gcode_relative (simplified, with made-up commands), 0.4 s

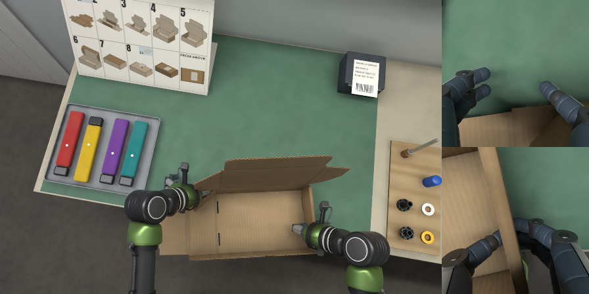R 582 -121 788, 22 -1 -98, 11 -99 4, 3, tips 0 -14 144, 12 5 145, -12 7 146. L 639 235 799, 41 5 -91, 6 -100 -3, 60, tips 0 39 146, 12 -39 146, -12 -38 147. Base. Camera 509 127 1760, 25 4 -97, 18 -98 1

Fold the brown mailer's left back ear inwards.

T1 G91 G1 X0.0 Y0.0 Z0.0 A0.0 B0.0 C0.0 S0.0
T1 M100 (thumb) 0.0 -0.6 1.2
T1 M100 (index) 0.0 -1.1 -0.4
T1 M100 (middle) 0.0 -1.7 -0.5
T2 G91 G1 X-18.2 Y-29.3 Z1.8 A-0.1 B-0.8 C0.1 S61.0
